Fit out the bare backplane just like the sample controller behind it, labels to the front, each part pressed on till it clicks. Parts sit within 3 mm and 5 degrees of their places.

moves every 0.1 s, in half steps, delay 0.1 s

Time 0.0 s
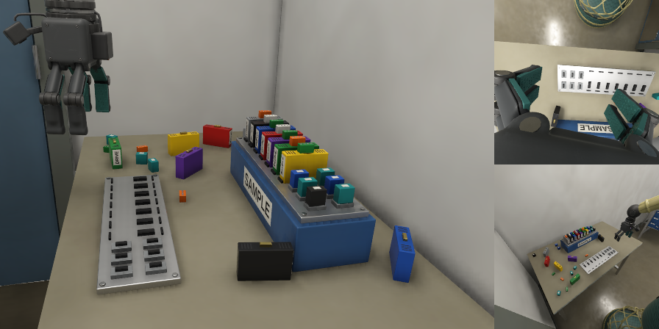C521 R443544399500600500495500600112e358418349

hold
B500500503
B500500510
B500500520
R499500504 B500500529
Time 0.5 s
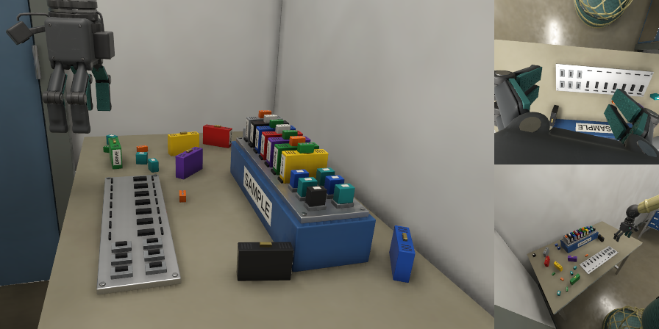C521 R443543402500600500493500600112e359418350

B500500539
B500500548
R502500502 B500500555
B500500562
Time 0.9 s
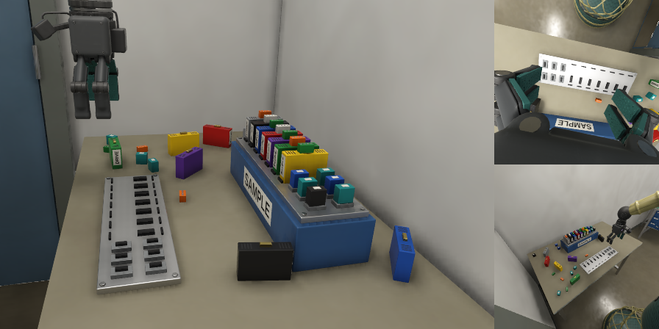C521 R443544423500600500480500598112e365418358

R500500502 B500500569
B500500574
B500500577
R500498502 B500500579
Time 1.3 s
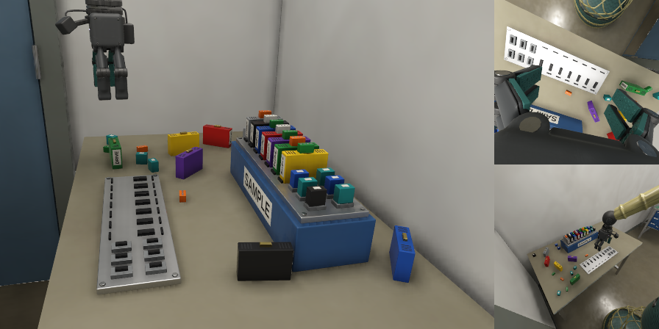C521 R437544456500600500460500592112e374418376

B500500580
R498500502 B500500580
B500500579
B500500576
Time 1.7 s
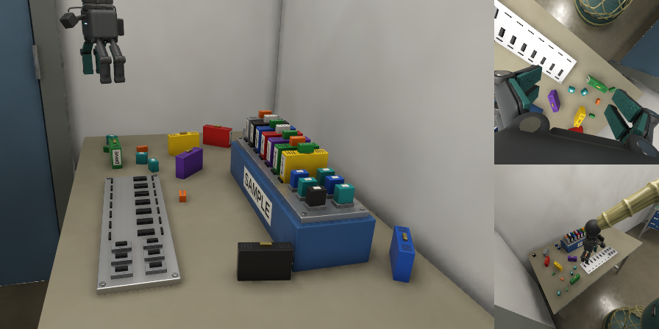C521 R421544492500600500439500579112e379418399

B500500572
B500500566
B500500560
R500498498 B500500554
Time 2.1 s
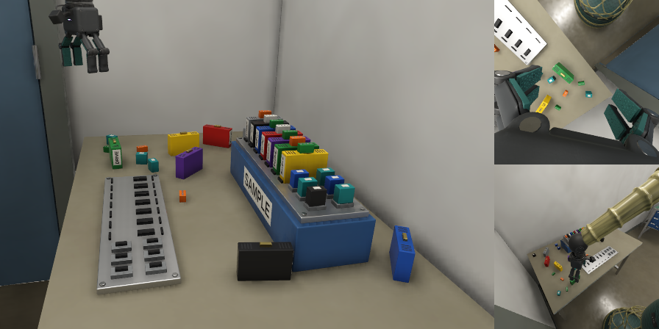C521 R401544519500600500424500565112e379418420

B500500546
R500500498 B500500536
B500500527
R502500498 B500500517
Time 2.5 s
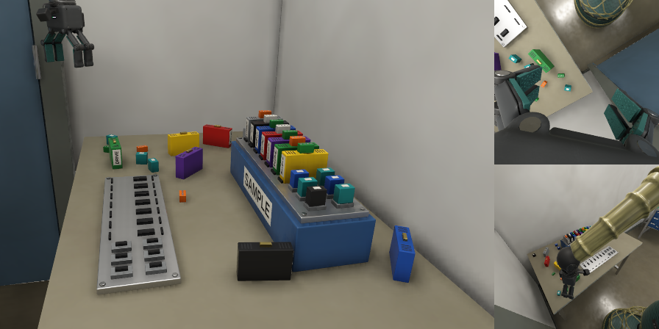C521 R386544532500600500416500555112e377418433

R502500498 B501500507
B507500496
B519500485
B533499475
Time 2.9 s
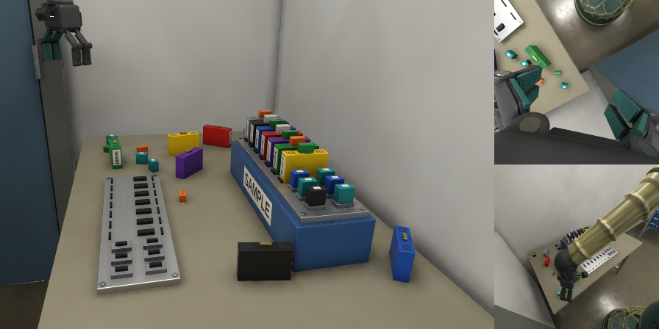C521 R386543535500600500416500554112e377418436

R505504503 B546499466
B554498460
B558498456
B557498458
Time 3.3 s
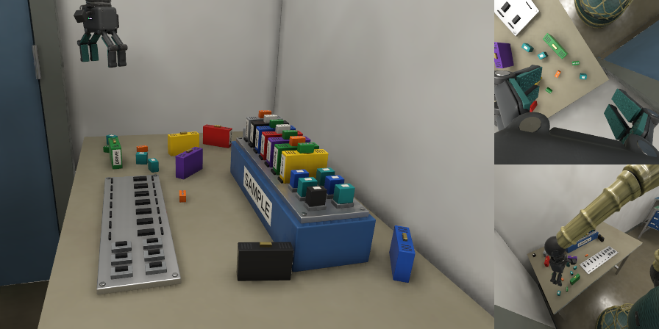C521 R411544540500600500422500562112e390418442

B553498462
B544499468
B532499477
B518500487
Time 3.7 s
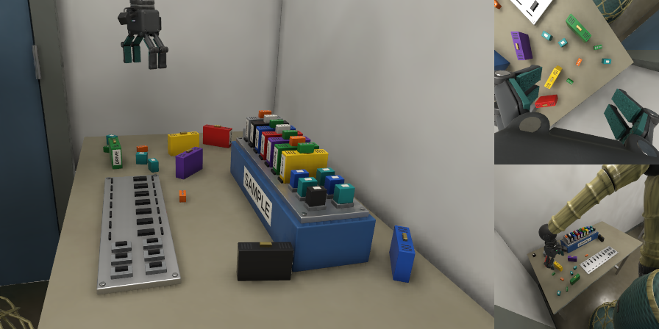C521 R436544544500600500429500570112e406418448

R494496499
hold
hold
hold
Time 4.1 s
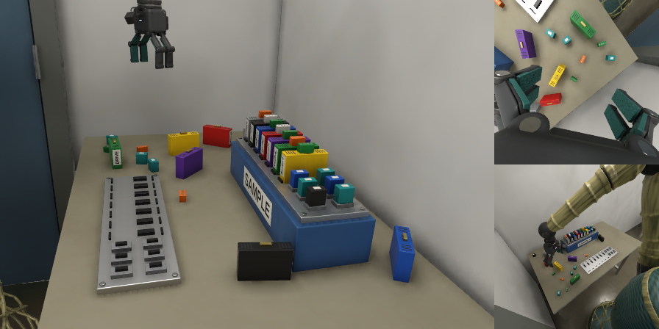C521 R439543544500600500430500571112e409418449

hold
hold
hold
hold
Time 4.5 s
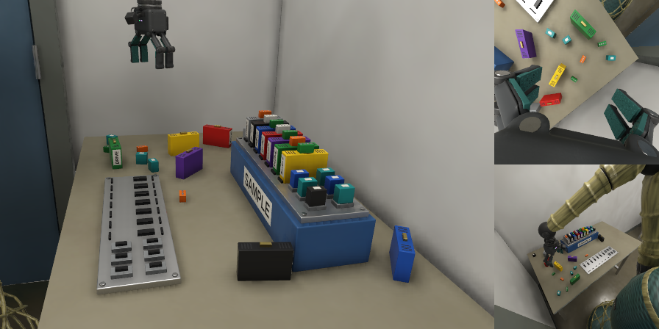C521 R439544544500600500430500571112e409418449

R502500502500500500460
R512500509500502500460
R527500516500506500460
R549504529500510500460
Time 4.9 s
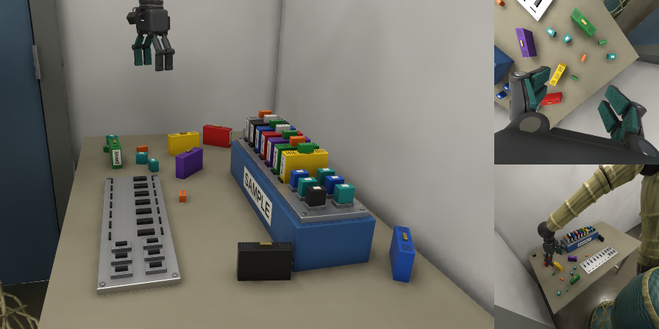C521 R441543545500600500431500572081e409418450

R569506540500510500475
R581508549500510500500
R588510554500512500500
R590512557500512498500e548544553
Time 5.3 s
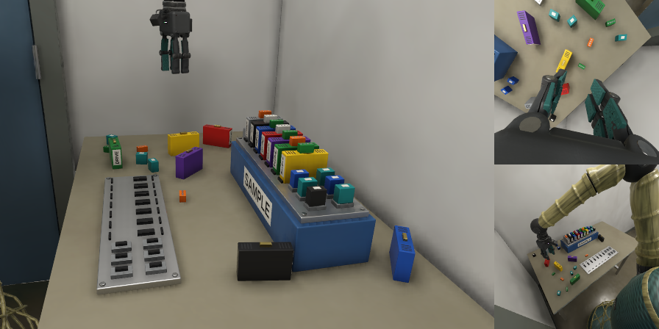C521 R456545554499600500437500577046e416423458

R590516557500512498500
R592522555500512498500
R590526555502512498500
R586530556502510498500
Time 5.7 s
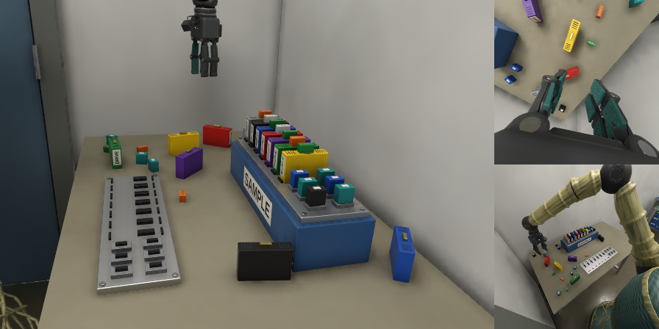C521 R476549567500600499444500583046e426434470

R585534553500510498500
R585540553500512498500
R585546553502512498500
R581550551502510498500e549584550
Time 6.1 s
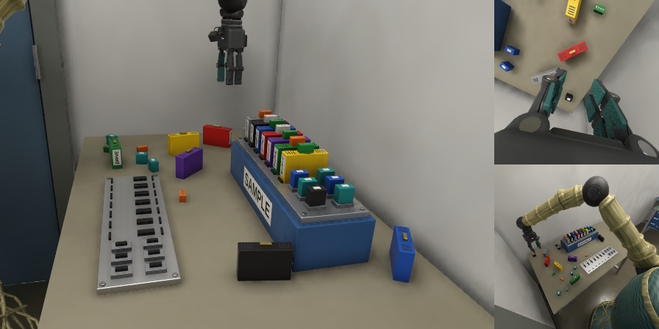C521 R495556579499600499451500587046e436448483

R578554548500510498500e547588549
R572562544500510498500
R565570541502510498500
R554578534502508498500
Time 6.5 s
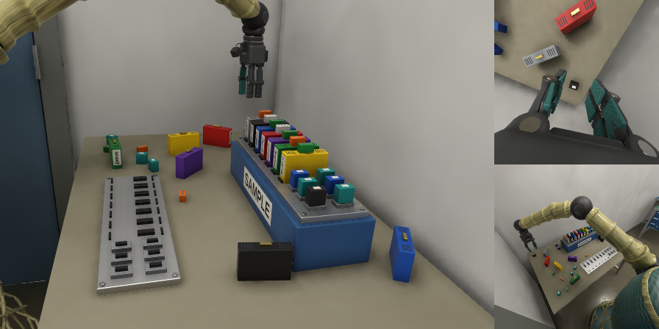C521 R509567588499600499457500590046e446468495

R545580528500506498500
R531574519500506498500
R516564512
R505542503502502498500
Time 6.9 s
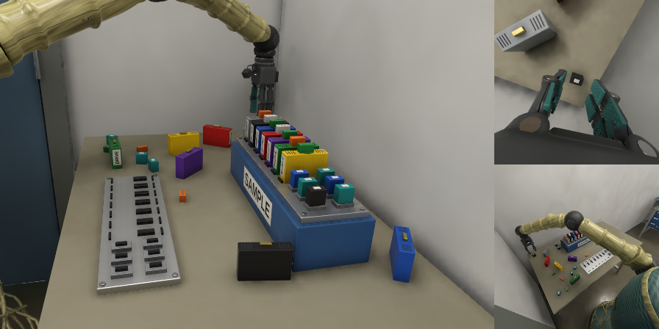C521 R520585594499600499462500593046e451487503

R502526502
hold
hold
hold
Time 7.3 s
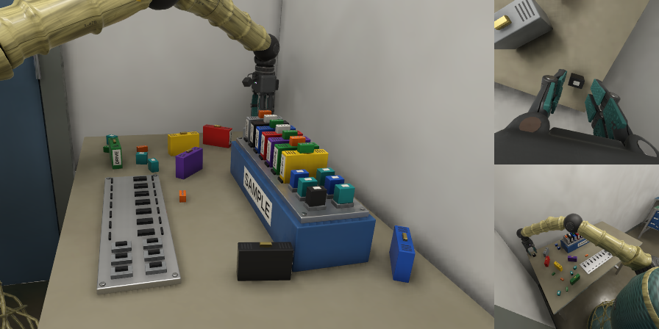C521 R520590595500600500462500593046e452492504

hold
R500500500
R500502500
R498514498
R498524498500502498500
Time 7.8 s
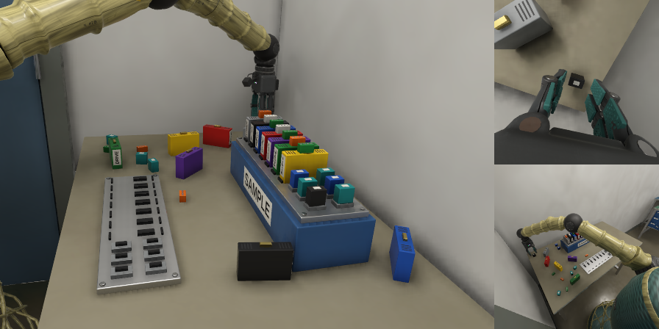C521 R520591595500600500462500593046e452491504

R498532500
R498530500
R498524498
R500512498
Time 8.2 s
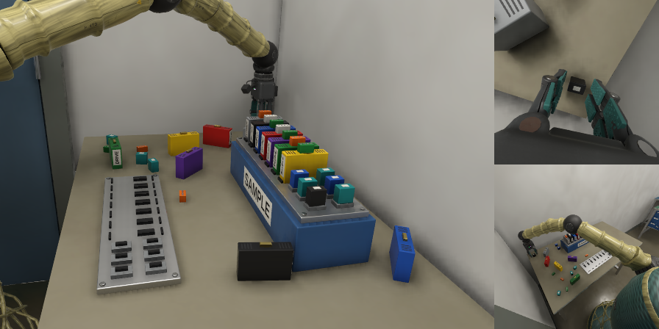C521 R520596594500600500463500593046e453494505

R500504500
hold
R498500502500500500460
R498500500500500500460
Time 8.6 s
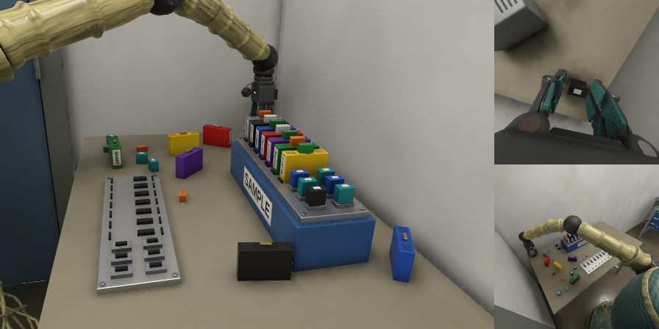C521 R520598594500600500463500593046e453494505

R500498500500500500460
hold
R500492500
R498480500
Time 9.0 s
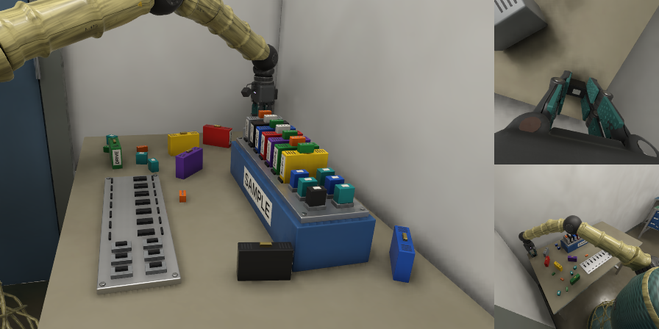C521 R520598594500600500463500593029e453494505

R498466502
R500460502
R500470500
R500486500
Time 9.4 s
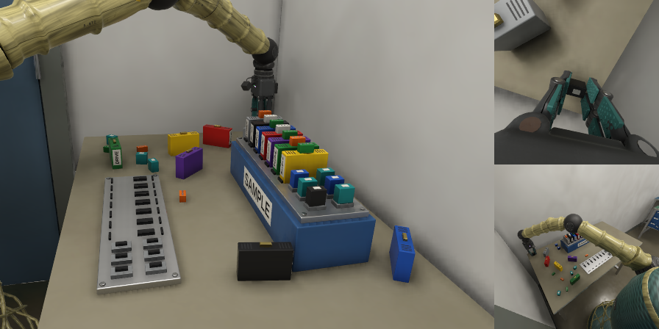C521 R520592594501600500463500593029e452491505

R500496500
hold
hold
R497484493500504500500
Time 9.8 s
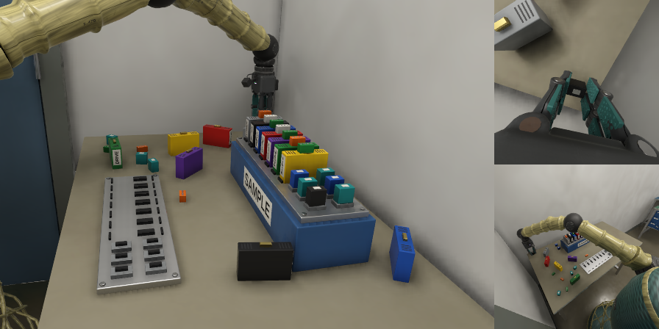C521 R520591594500600500463500593029e452490504

R493466484500508500500
R483452464500514500500
R470448442500520502500e486414454
R462452422500522502500e482402443
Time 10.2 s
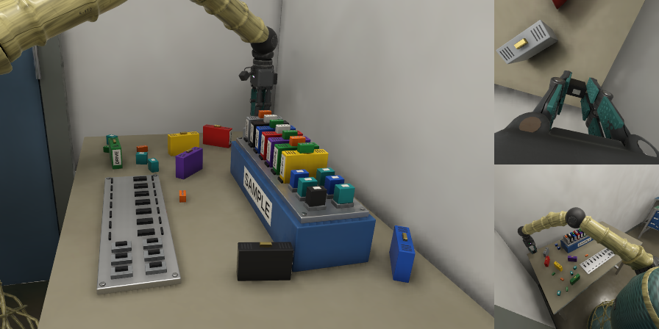C521 R518583589501600501471500596029e450482501

R460462409498524502500e474402441
R458474403498526502500e472408443
R452484399498526502500e468414442
R451490397498524502500
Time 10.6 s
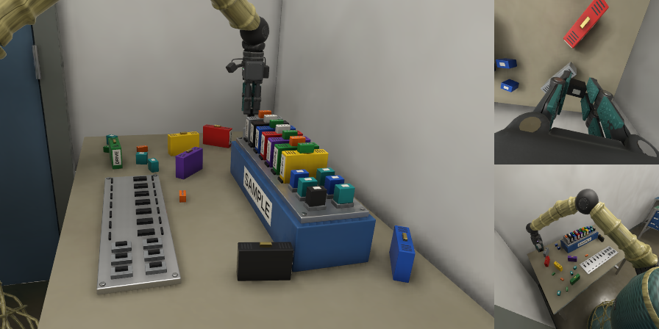C521 R509576569500600501489499599029e445461488

R453494398500524502500
R457498396498524502500
R459500397498524502500
R457502398498524500500
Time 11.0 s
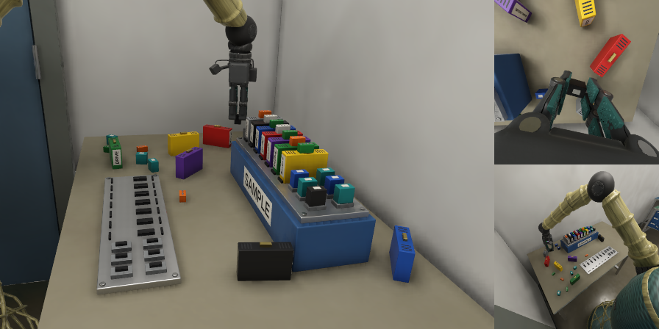C521 R499575547500600501507499600029e438445476

R457504396498524500500
R455504398498524502500e471458453
R454506400500524502500
R452506399500524502500
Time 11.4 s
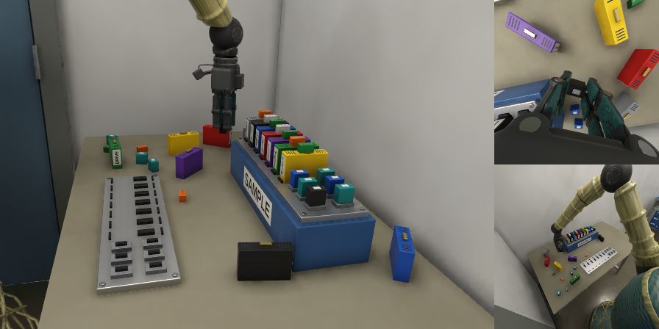C521 R491576527501600500523499597029e430434466

R450504401498524502500
R452504401498524500500
R454508402498526500500
R454508402498526502500
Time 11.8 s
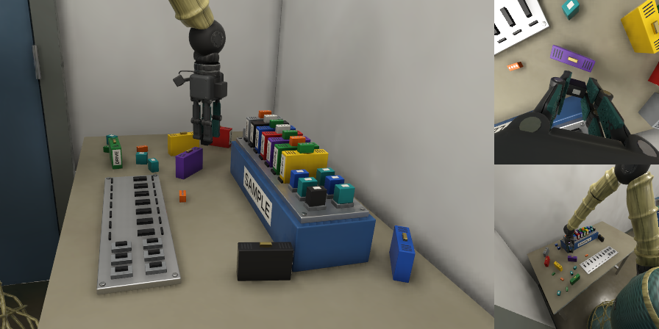C521 R480578502501600501543499590029e423426456

R455508404498524502500e476476460
R459510409500524500500e480480461
R463512416500524500500e482484471
R472512432498520502500
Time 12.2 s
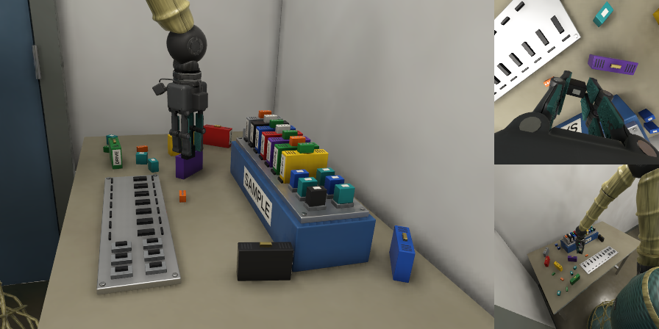C521 R471580481500600501559499581029e417421448

R478512450498516502500
R486512468498512500500
R494510482498510500500
R495506495
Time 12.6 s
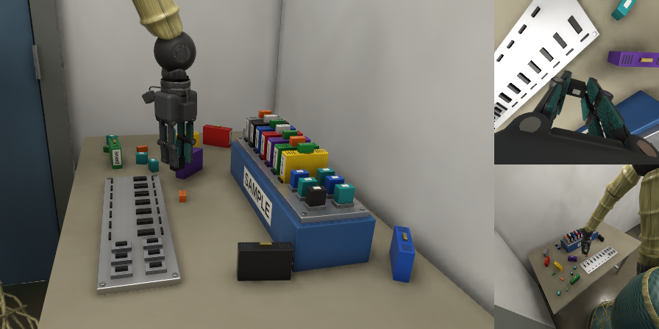C521 R467583472500600500568500573029e416419445

hold
hold
hold
B500500497
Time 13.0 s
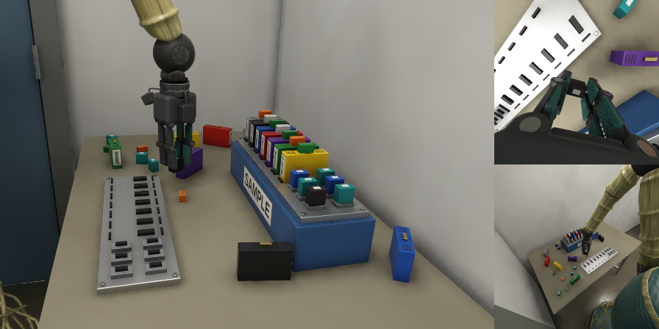C521 R466583471500600500569500572029e416420446

R500500500 B500500487
B500500473
R501498496 B500500459
B500500447
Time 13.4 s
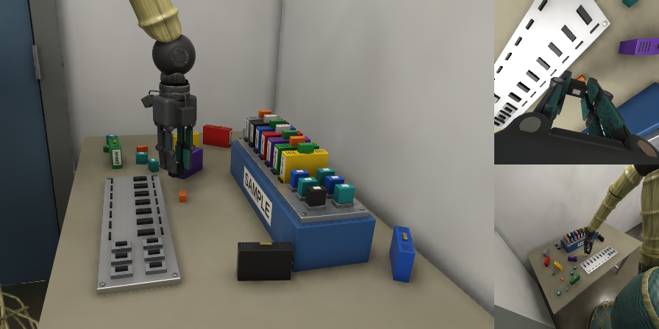C521 R468583463500600499573500568029e415420442

R498500498 B501500437
B501500431
B500500427
R500498498 B500500427
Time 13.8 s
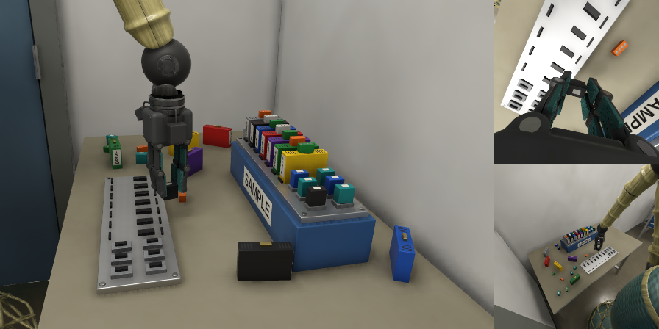C521 R468584432500600500585500553029e413420423

B500500430
B500500436
B500500444
R499500504 B501500455
